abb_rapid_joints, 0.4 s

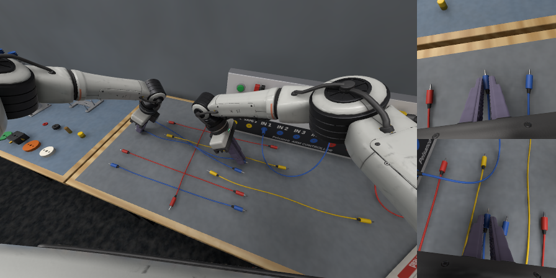R joints 90 -7 -118 59 -83 99 -14, 469 -84 25, -12 -53 -84, -98 21 0, 12. L joints 95 28 -124 71 -104 78 -56, 588 363 25, 12 53 -84, 97 -23 0, 12. Torso joints 382. Base. Head 6 49. Camera 148 8 507, 65 6 -76, 10 -99 0
T_ROB_R: MoveAbsJ [89.9,-7.1,-117.7,59.1,-83.0,98.6,-13.7], vmax, fine, tool0;
T_ROB_R: g_MoveTo 11.7;
T_ROB_L: MoveAbsJ [95.0,28.0,-124.4,70.8,-104.3,78.3,-55.5], vmax, fine, tool0;
T_ROB_L: g_MoveTo 11.6;
Set_torso [382.3];
Set_base [0.0,0.0,0.0];
Set_head [5.8,49.5];

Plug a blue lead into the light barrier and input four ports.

T_ROB_R: MoveAbsJ [99.8,6.7,-117.4,82.5,-86.9,97.0,-19.5], vmax, fine, tool0;
T_ROB_R: g_MoveTo 0.0;
T_ROB_L: MoveAbsJ [102.3,27.6,-122.1,86.9,-106.7,80.3,-55.2], vmax, fine, tool0;
T_ROB_L: g_MoveTo 0.0;
